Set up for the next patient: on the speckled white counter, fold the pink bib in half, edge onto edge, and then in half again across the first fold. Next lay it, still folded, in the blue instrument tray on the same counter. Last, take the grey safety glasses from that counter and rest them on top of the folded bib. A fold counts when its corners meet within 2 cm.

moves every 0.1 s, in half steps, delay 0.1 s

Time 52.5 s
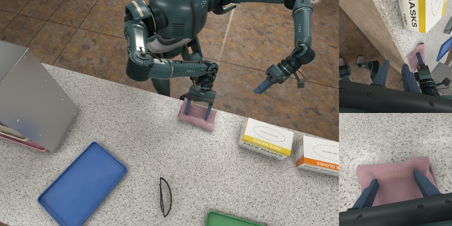C564 R527722356481575437405501530079e472649369 L592704375441575470433434466029e633655465

R514504550502494501500
R511498537502496500500
R507488523501500498500
R506468517499506494500
R508452519495512489500e504472509
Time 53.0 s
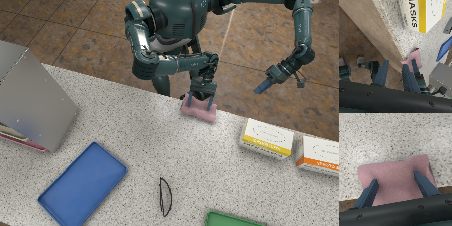C564 R530721365483575436404501527079e477649370 L592704375441575470433434466029e633655465

R517458527487530472500e519476512
R523476536479550456500e541474519
R527488543475558446500e562460535
R529490547475558446500e567462540
R530490548475560444500e571466547
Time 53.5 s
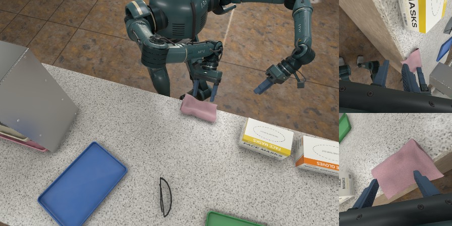C564 R535712375484570431427539556079e486641375 L592704375441575470433434466029e633655465

R527492547475560444500e570468553
R524498542475560444500e566476552
R522508534473558445500e561500539
R517540510466548452500e567532532
R512570491461536464500e572560526
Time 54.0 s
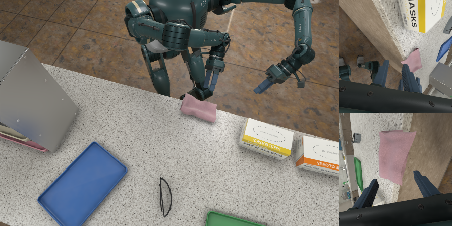C564 R542712386479562424492576564079e504635388 L592703375441575470433434466029e633655465

R507566484468524477500e555570514
R503544487478514487500e530552503
R500522492490506492500
hold
hold
